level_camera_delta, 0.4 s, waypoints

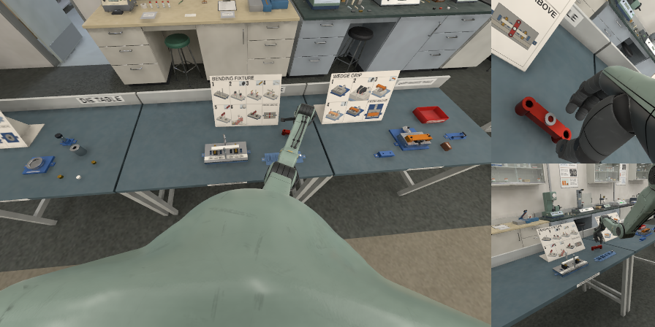R 310 752 673, 16 99 -4, 22 1 98, 44, tips 20 25 149, 30 88 150, 8 88 150, -13 49 80. Camera 834, 0 87 50, 100 0 0

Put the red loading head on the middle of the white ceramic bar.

R491507507501503499499t500500500i500500500r500500500
